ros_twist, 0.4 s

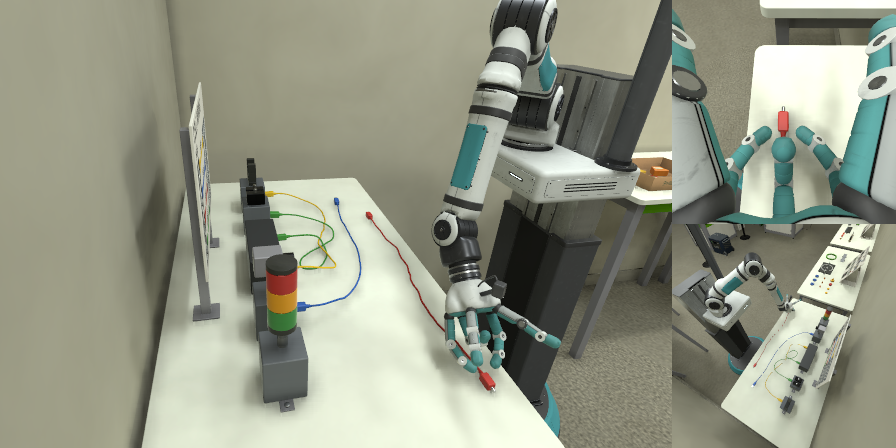R 412 481 38, -1 71 -71, 59 -57 -57, 97, tips 0 -125 122, 111 -36 130, 14 19 147, 12 -17 93, -23 -7 146. Base. Camera 838 958 597, -23 -86 -46, -97 24 5

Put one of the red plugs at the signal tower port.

twist: {linear: {x: -0.002, y: 0.025, z: -0.039}, angular: {x: 0.00, y: 0.00, z: 0.00}}
gripper: {position: 0.097}
thumb: {thumb_x: 0.000, thumb_y: 0.000, thumb_z: 0.000}
index: {index_x: 0.000, index_y: 0.000, index_z: 0.000}
middle: {middle_x: 0.000, middle_y: 0.000, middle_z: 0.000}
ring: {ring_x: 0.000, ring_y: 0.000, ring_z: 0.000}
little: {little_x: 0.000, little_y: 0.000, little_z: 0.000}
cmd_vel: {linear: {x: 0.000, y: 0.000}, angular: {z: 0.000}}
